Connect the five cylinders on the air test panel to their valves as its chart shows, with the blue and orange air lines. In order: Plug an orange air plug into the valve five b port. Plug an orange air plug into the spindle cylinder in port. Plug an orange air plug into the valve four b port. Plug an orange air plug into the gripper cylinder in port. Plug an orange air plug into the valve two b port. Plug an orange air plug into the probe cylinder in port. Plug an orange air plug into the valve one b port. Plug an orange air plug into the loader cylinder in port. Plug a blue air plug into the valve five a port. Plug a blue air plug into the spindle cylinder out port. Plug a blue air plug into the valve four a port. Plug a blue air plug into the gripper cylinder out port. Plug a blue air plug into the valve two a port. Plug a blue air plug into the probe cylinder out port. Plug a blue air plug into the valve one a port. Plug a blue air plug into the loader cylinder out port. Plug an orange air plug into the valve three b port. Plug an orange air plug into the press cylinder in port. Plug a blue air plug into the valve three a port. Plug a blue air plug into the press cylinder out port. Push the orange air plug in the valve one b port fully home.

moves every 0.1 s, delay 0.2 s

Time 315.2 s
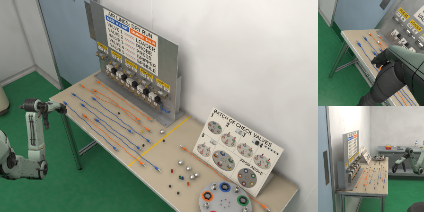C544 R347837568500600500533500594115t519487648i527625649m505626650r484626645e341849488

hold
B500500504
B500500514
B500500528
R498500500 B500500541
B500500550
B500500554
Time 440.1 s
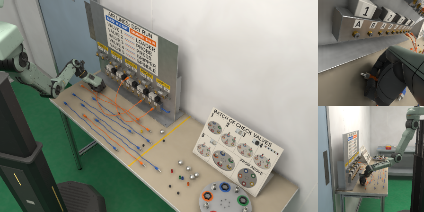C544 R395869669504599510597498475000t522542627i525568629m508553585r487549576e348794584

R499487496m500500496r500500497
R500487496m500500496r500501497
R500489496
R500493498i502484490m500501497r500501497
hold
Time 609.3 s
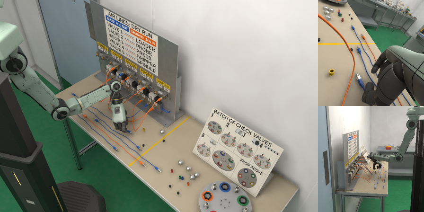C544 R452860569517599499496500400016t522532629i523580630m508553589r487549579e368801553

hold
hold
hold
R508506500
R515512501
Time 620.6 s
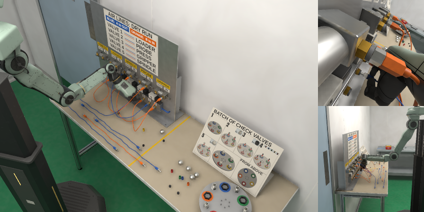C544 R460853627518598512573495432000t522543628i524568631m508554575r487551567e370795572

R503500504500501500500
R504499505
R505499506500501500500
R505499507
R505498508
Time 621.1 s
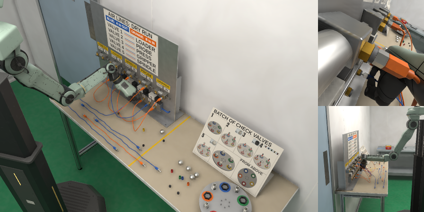C544 R461854628519597512572495431000t522543628i524569631m508554575r487551567e371794573

R506498509
R507498510
R508498511
R508498512
R501501501500500500500
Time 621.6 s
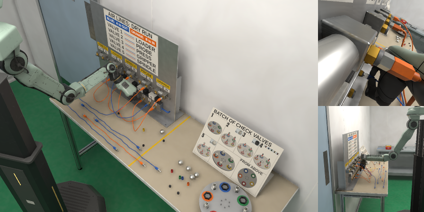C544 R462853630520597513572494431000t520544628i524569631m508554575r487551567e372793574

R501501501
hold
hold
hold
hold
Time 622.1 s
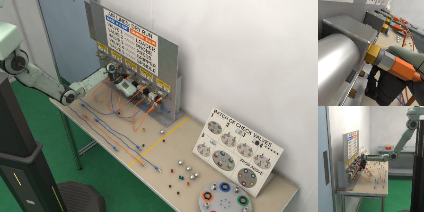C544 R462853629521597514572494431000t521544628i524569631m508554575r487551567e371794573

hold
R500501501
hold
R500501500
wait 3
Rt502512494i502488493
Rt500502499i500498499
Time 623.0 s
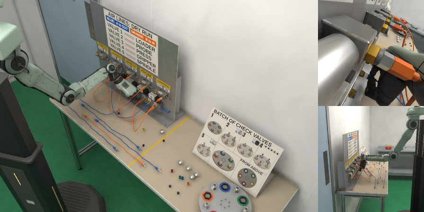C544 R462853629521597514572494431000t521544628i524569631m508554575r487551567e371794573

Rt500499500i500501500
hold
Rt500499500i500501500
Rt500499500i500501500
Rt500495500i499504500
Rt500494500i499505500
hold
R500500501t501500500m500499506r500498505
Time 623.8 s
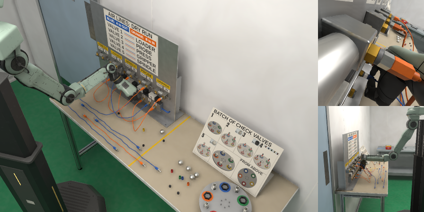C544 R462854629520597513572495431004t521540628i524572631m508554575r487551567e371794573

R498499498i500500499m500497509r500497508
R492495493m500499510r500498509
R487489486499499501500m500500507r500499507
R485483481499496500500m500500503
R486475480499493500500t500500501i500499500m500500503r500500503
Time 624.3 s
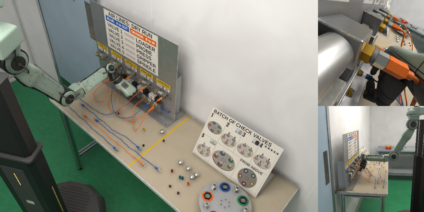C544 R460852627520597513572495431006t522538628i524575631m508552585r487548576e368796570

R490465483500490501500
R494456488500487501500t500497500i500503500m500500502
R495453492499486501500t500497500
R491453495499486501500
R483457499499486501500i499502500
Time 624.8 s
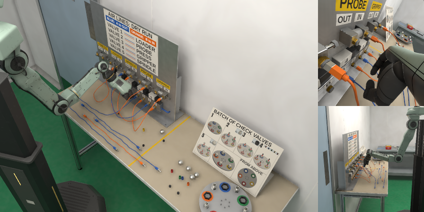C544 R453834619516597516584495445008t522537629i524576630m508552589r487548580e361802559

R472467505499486501500
R462483511499486501500i499500500
R456497516499486501500i500499500
R454504517500486501500
R454506517500486501500
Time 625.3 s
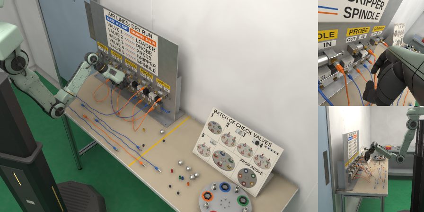C544 R439817621510598518595496469011t522535629i523578631m508552589r487548580e355804555

R455507517499486502500
R455508517499485502500
R455509517500485501500
R455510517500486501500
R455513517500486502500
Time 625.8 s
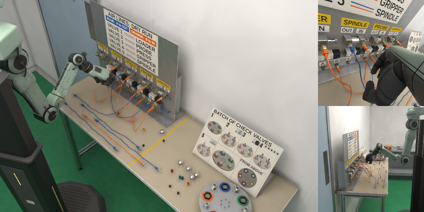C544 R414820630504598519600496496010t522535629i523577631m508552589r487548580e346806547

R456517516500486502500
R459523515499485501500
R462528514499485501500
R464530514500486501500
R464532514500486502500
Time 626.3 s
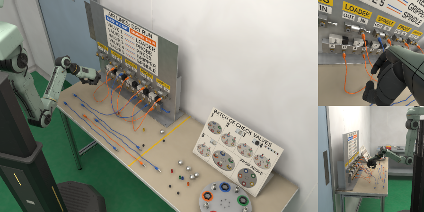C544 R390830639499599517597497523010t522535629i523577631m508552589r487548580e341807540

R465533514500486501500
R465533513500486501500
R465533513500485501500
R468532512500486501500
R474530509500488501500
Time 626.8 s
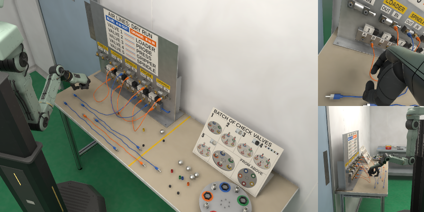C544 R370847646493599514588499548010t522535629i523577631m508552589r487548580e340807535

R483527506500491501500
R492523503500495501500
R497516501500497501500
R499508500
hold
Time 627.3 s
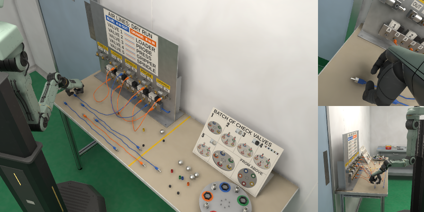C544 R360861649490599512579500562010t522535629i523577631m508552589r487548580e340807534

hold
R496506506502500500500
R492513511502500501500
R494514508
R498512503
